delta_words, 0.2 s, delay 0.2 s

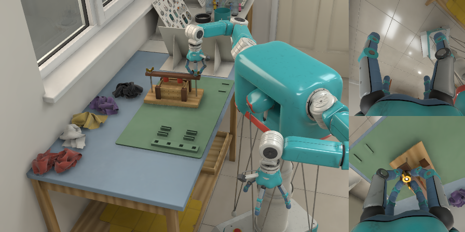R 49 1041 1892, 0 100 0, -100 0 7, 27, tips 0 -20 123, 20 0 123, 0 20 123, -20 0 123. L 239 1009 977, 0 100 0, -84 0 54, 126, tips 0 73 123, 73 0 123, 0 -73 123, -73 0 123. Base. Camera 1224, -3 57 82, 100 6 0

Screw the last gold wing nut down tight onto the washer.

R right 0 cw 51 close 1t500501500i500500500m500500500r500500499 L right 0 B500500500
